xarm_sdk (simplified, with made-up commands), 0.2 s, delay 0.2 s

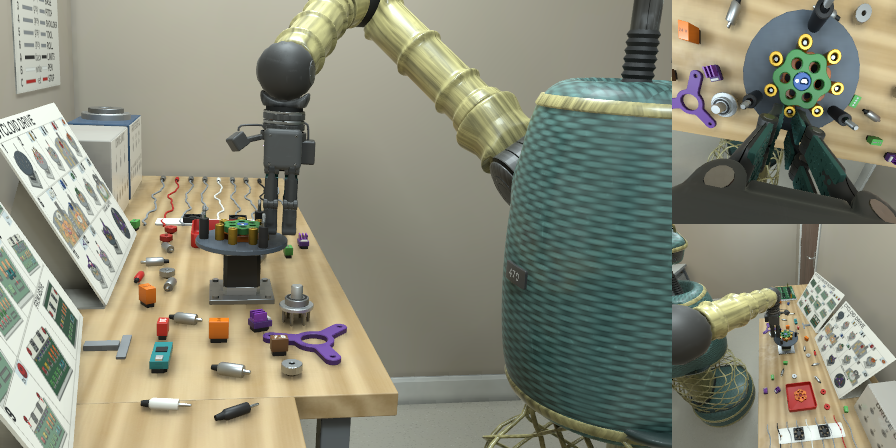R 530 -157 122, 1 0 -100, -13 -99 0, 13. Camera 668 894 375, -21 -95 -23, -98 20 5
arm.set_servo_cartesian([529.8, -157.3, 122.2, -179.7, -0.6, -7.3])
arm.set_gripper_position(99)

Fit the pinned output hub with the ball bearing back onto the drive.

arm.set_servo_cartesian([529.9, -156.8, 131.7, -180.1, -0.4, -7.3])
arm.set_gripper_position(213)
